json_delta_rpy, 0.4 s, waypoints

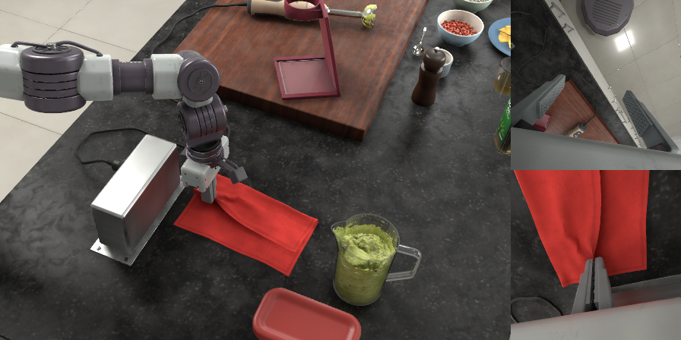R 564 -521 7, 2 -2 -100, -71 -70 0, 2. L 447 -14 317, 0 0 -100, 0 100 0, 104. Camera 325 -1323 1025, 26 62 -74, 93 -36 2

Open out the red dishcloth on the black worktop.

{"right": {"position": {"x": 8.2, "y": 4.1, "z": 10.5}, "rotation": {"roll": -1.5, "pitch": 0.3, "yaw": 0.0}, "grip": 0.00}, "left": {"position": {"x": -0.4, "y": 0.2, "z": 0.3}, "rotation": {"roll": -0.1, "pitch": -0.1, "yaw": 0.0}}}
